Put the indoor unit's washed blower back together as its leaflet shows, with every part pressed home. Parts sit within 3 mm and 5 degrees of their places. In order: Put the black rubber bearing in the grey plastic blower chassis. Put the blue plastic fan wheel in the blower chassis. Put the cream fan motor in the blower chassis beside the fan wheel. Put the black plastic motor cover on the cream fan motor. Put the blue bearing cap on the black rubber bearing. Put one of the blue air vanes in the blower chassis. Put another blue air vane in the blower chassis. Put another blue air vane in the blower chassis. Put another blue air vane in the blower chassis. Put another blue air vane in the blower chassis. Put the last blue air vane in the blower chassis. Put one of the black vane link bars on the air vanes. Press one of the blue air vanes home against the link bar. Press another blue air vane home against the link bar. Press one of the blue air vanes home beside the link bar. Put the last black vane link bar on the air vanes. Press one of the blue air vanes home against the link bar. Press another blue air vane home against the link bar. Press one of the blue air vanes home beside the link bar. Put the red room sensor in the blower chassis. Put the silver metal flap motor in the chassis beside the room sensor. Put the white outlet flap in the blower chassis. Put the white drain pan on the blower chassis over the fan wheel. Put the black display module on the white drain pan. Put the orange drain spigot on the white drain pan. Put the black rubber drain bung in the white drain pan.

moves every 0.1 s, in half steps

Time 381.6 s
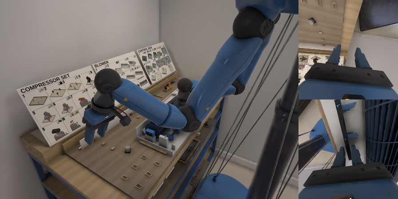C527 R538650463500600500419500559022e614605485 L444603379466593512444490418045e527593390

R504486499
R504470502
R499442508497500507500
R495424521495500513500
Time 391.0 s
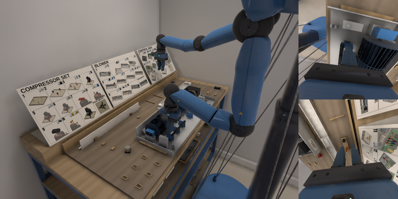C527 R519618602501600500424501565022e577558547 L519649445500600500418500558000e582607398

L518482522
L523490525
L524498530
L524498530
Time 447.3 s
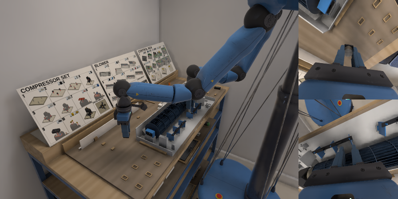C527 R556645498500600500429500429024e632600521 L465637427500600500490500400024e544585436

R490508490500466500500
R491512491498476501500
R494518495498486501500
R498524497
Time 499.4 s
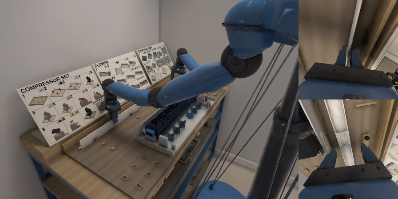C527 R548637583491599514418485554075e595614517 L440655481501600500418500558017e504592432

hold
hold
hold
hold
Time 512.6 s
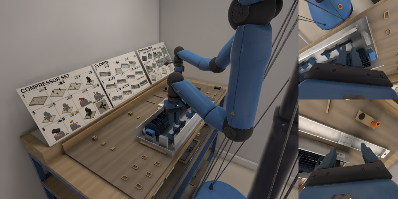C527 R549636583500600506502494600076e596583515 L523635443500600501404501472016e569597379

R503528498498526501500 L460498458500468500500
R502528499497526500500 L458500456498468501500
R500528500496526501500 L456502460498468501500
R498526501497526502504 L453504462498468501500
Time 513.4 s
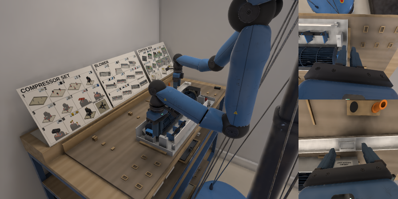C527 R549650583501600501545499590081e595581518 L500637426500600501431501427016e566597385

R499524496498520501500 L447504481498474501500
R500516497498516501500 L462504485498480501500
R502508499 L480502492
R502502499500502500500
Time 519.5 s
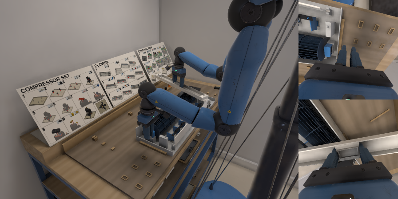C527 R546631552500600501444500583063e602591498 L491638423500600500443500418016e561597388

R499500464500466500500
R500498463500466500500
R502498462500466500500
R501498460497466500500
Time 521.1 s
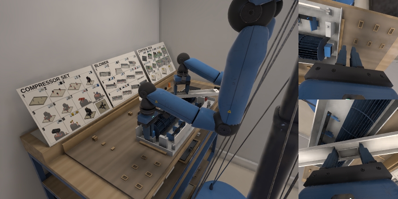C527 R545632516499600501401499487063e614596481 L491638423500600500443500418016e561597388

R502496454500466500500
R503496453500466500500
R503498453501466502500
R503498453501466502500
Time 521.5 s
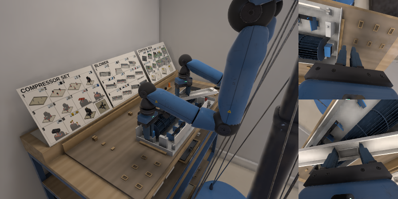C527 R545632505498600501408499461063e617597478 L491638423500600500443500418016e561597388

R505500452500466500500
R505498452499466498500
R504500450499466498500
R502500452498464501500
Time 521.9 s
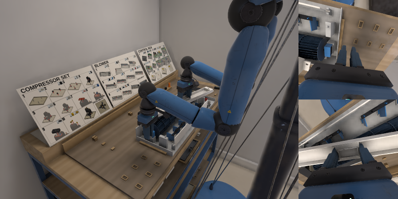C527 R546632495499600501422500438063e621597476 L491638423500600500443500418016e561597388

R503502456498464501500
R505506459499468498500
R506510464500474497500
R504514478499484498500
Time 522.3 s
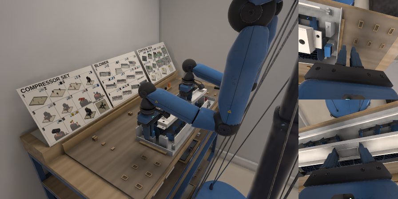C527 R547634485499600501440500420063e623597475 L491638423500600500443500418016e561597388

R502518489
R501520494
R500520497
R499516498
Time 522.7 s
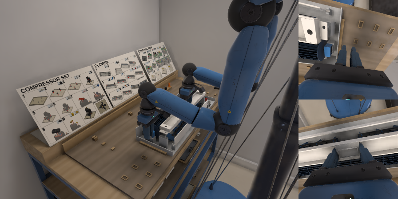C527 R547638484500600500442500419063e625597475 L491638423500600500443500418016e561597388

R499510498
R502504499
hold
hold
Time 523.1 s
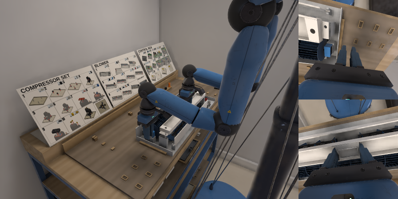C527 R547640484500600500442500419063e625597475 L491638423500600500443500418016e561597388

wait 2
R498500501
R498502501
R500504500
R501504502
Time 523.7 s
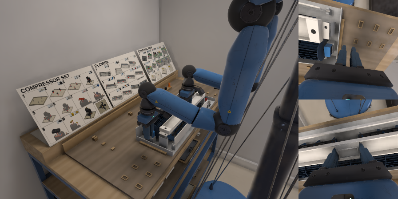C527 R547640484500600500442500419063e625597475 L491638423500600500443500418016e561597388

R501502502
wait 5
R500500497
hold
R502498499
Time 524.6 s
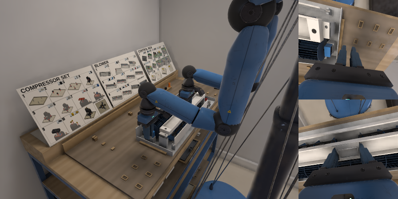C527 R547641484500600500442500419063e625597475 L491638423500600500443500418016e561597388

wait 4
R498500501
R501500502
R501500502
R502502499
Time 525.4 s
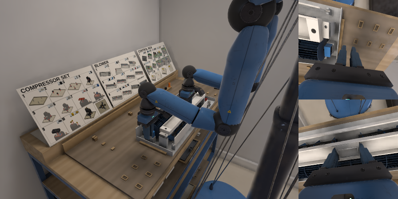C527 R547641484500600500442500419063e625597475 L491638423500600500443500418016e561597388

R500502500
R500502500
R500502500
R500504500
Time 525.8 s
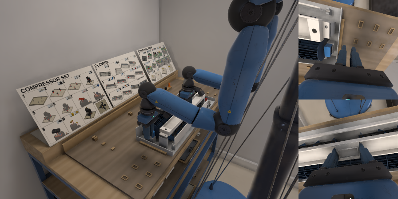C527 R547642484500600500442500419063e626597475 L491638423500600500443500418016e561597388

R500504500
R500504500
hold
R500502500
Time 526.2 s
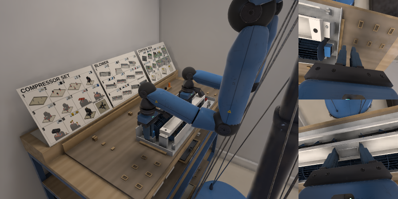C527 R547643484500600500442500419063e626597475 L491638423500600500443500418016e561597388

R500502500
R500504500
R500504500
R500502500
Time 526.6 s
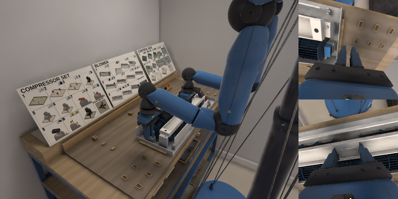C527 R547644484500600500442500419063e626597475 L491638423500600500443500418016e561597388

R500502500
R500504500500500500500
R500506500 L500500500500498500500
R500508500
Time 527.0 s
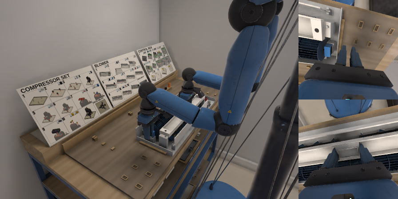C527 R547644484500600500442500419063e626597475 L491638422500600500443500418016e561597388

R500510500
R500498500
hold
hold
hold
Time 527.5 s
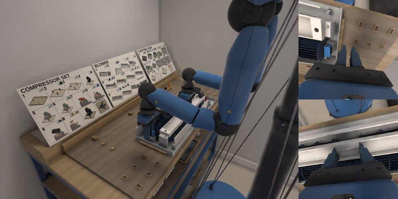C527 R547644484500600500442500419063e626597475 L491638422500600500443500418016e561597388

hold
hold
R499500498500500500514
hold
hold
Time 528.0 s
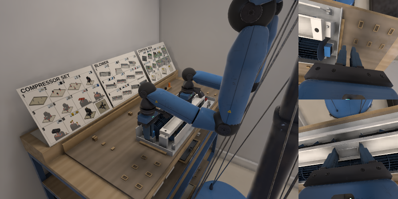C527 R547644484500600500442500419066e626597475 L491638423500600500443500418016e561597388

hold
hold
hold
hold
hold
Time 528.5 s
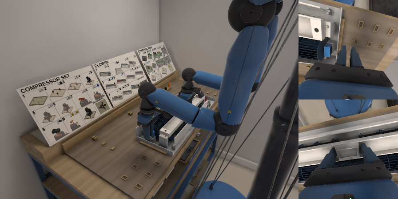C527 R547644484500600500442500419077e626597475 L491638422500600500443500418016e561597388

hold
R499490498 L497494492
R500478497 L492488486500498500500
R503464500 L487482482
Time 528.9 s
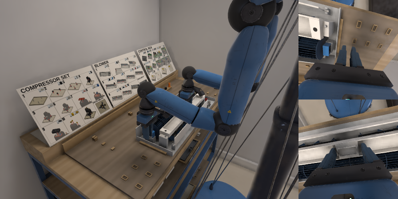C527 R547641484500600500442500419077e625597475 L490637420500600500444500417016e561597388

R507458507500500500497 L484478477500498500500
R523470532500500500507 L480476475500496503500
R544486557500498500490 L479476474501496504500
R555494574 L481478474502498506500
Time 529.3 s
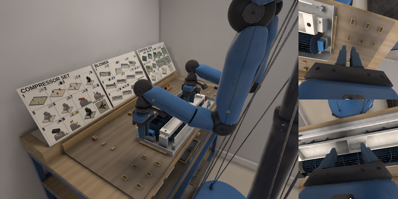C527 R554635492499600499443499418074e628597475 L486632415498600501446499416016e559597389

R562500579502498499500 L483476473503498508500
R561502582 L483478473501498509500
R560500583502498499497 L480480472500496507504
R561502582 L480480472500496507500
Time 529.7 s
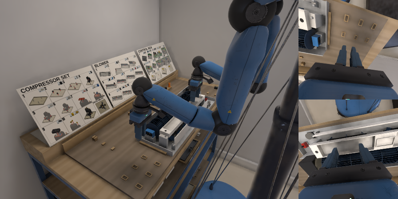C527 R567636510499600499444499417064e633597471 L482627409492600502448498415016e558597389

R561504582502498499496 L482480471502494506500
R564500579 L482482471502494506500
R568498577503498498497 L482482471500494507500
R566498578 L485480472500494507500
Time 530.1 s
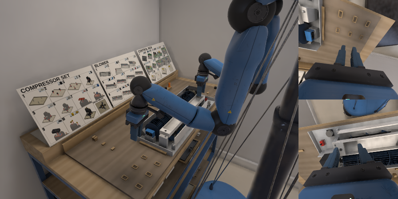C527 R581636528499600499445499417058e631597468 L478623402486599503452496412020e557597388

R563498580502498499497 L485480472502494506503
R562500583 L482480468502494506500
R562502583502498499497 L481480470500494507500
R562502583 L482482471500494507500
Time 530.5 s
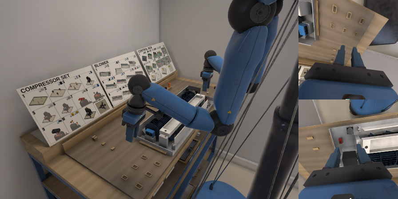C527 R593636543499600499446499416052e626597474 L474619396482598504455495411023e556597388

R562504583502498499497 L483482470502494506504
R564508582502496499500 L485480469502494506500
R564510582 L484478467502494506500
R563510585500498497500 L483480470502494506500
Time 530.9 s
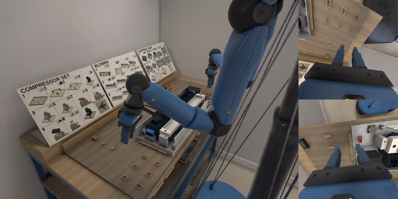C527 R609638564499600499448499415049e623597485 L470614389477597505460495408027e553597387

R564510589502496496495 L482480471500494507504
R565508587502496499500 L480480472500494507500
R562506583 L480478472501494504500
R559506586502498499500 L482478471501494504500
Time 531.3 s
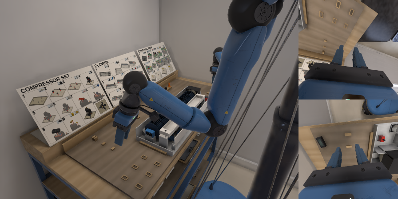C527 R623640582499600499450499414044e624593502 L466609382472596504465494407031e549596386

R560506590503496498496 L481480470502494506504
R561504589502496499500 L482482468502494506500
R561506582502496499500 L482484468499494506500
R551520567 L482484468499494506500
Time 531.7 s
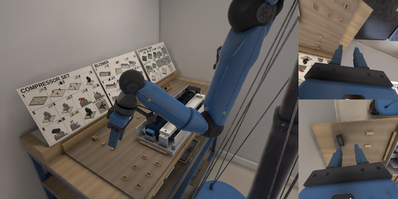C527 R636641601499600500452500412040e628586519 L462605375468595503469493405035e545596385

R537538548 L482484468502494506504
R519548523 L483484470504494505500
R506552505502500499503 L483484470501494504500
R502544499 L486486473501496504500
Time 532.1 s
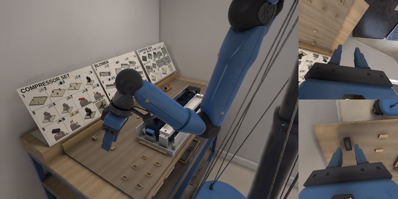C527 R639652605500600500452500412040e631582526 L458602369464593503474493404039e542595382

R500530500 L490486480502496503500
R500516500
R500506500500500500495 L500496497
hold
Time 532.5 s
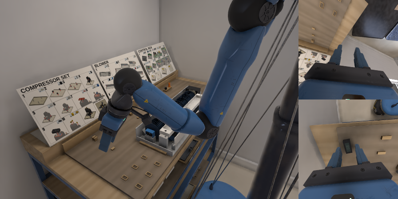C527 R640655605500600500452500412043e631581527 L457600367463593504475494403039e540594381

L500500500
R500498500500500500505
hold
hold
hold
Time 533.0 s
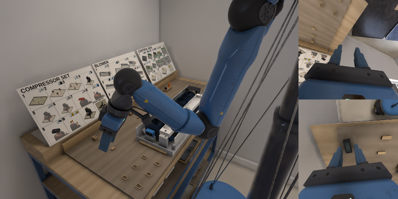C527 R639655605500600500452500412038e631581527 L457601367463593504475494403039e540594381

R500506500
R499514498500500500497
R500520500500500500507
R498522501500498500500
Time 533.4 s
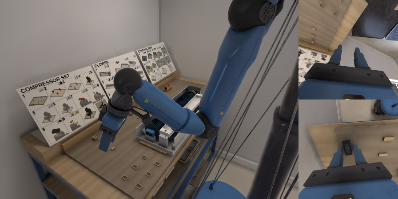C527 R639659605500600500452500412035e631581528 L457601367463593504475494403039e540594381

R497520502
R498514501
R500508500
R500502500500500500503
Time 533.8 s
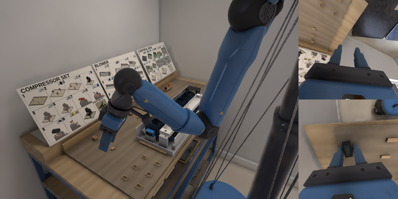C527 R639662605500600500453500412038e631580529 L457601367463593504475494403039e540594381

hold
R500498500500500500495
hold
hold
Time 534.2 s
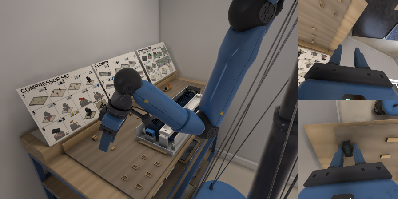C527 R639661605500600500453500412033e631579529 L457601367463593504475494403039e540594381

R502500499500500500468
hold
hold
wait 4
R495484494500498500500
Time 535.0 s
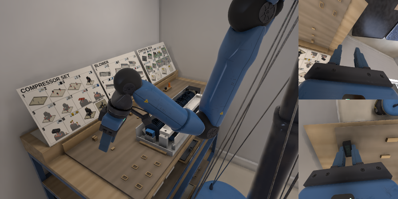C527 R639661605500600500453500412023e631580529 L457601367463593504475494403039e540594381

R493464490500496500500
R494444495500494500500
R494432495500492500500
R487426485500490500500
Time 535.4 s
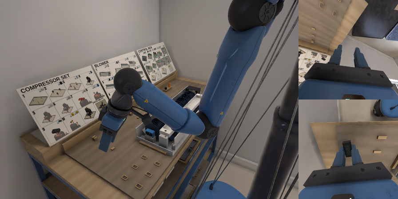C527 R638650604500600501457500410023e630583524 L457601367463593504475494403039e540594381

R477432472498488501500
R462448454498480501500
R446466435500472500500
R438480424500470500500
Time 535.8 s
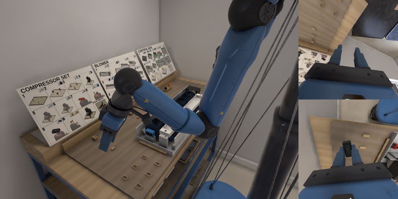C527 R630638594500600501471501404023e627589514 L457600367463593504475494403039e540594381

R437490420498468501500
R438492417498468501500
R435492416498470501500
R434492419497470500500
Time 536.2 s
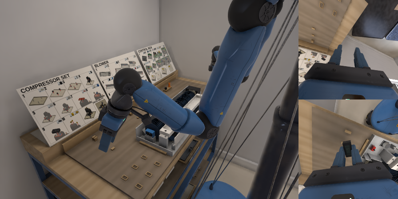C527 R616636576500600501494501400023e623595498 L457601367463593504475494403039e540594381

R435492423498470501500
R435494423498470501500
R437496422500470500500
R437496420500470500500
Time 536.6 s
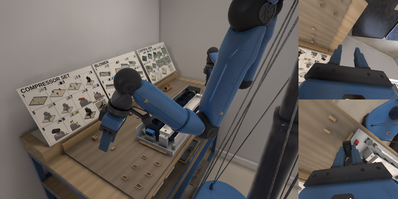C527 R602634559500600500517500401023e623597484 L457601367463593504475494403039e540594381

R439496418498472501500
R442498419498474501500
R443498420498474501500
R441500422498474501500
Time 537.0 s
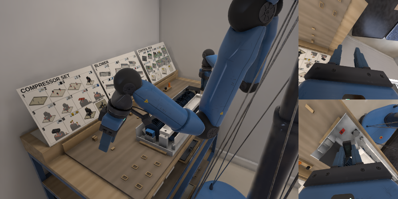C527 R589633541500600500537500407023e626597474 L457601367463593504475494403039e540594381

R441504422498474501500
R438504421498474501500
R438502421498474501500
R437500420498474501500
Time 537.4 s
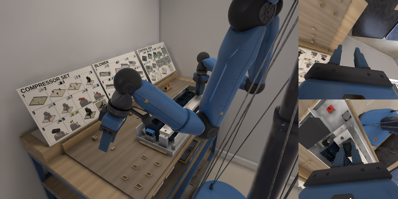C527 R577634525501600500553500415023e631597470 L457601367463593504475494403039e540594381

R440498417498474501500
R440498417498474501500
R439498416498474501500
R438498414498472501500
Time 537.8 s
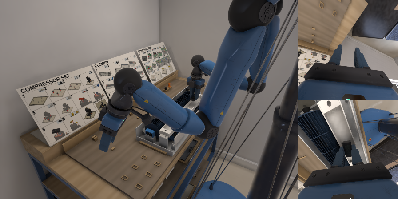C527 R562633505500600501570500429023e632597472 L457601367463593504475494403039e540594381

R438498417498474501500
R445502431498480501500
R456508445498486501500
R465510458498492501500
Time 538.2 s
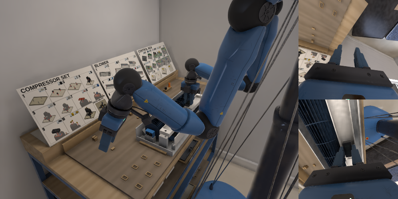C527 R551634489500600500581500441023e626597475 L457601367463593504475494403039e540594381

R475512469
R484510477
R490508483
hold
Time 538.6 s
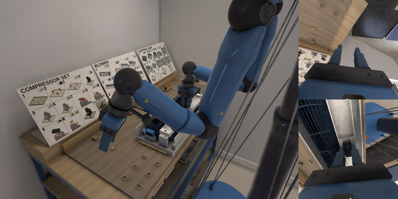C527 R547636484500600500581500442023e624597475 L457601367463593504475494403039e540594381

hold
hold
hold
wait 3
R500502500
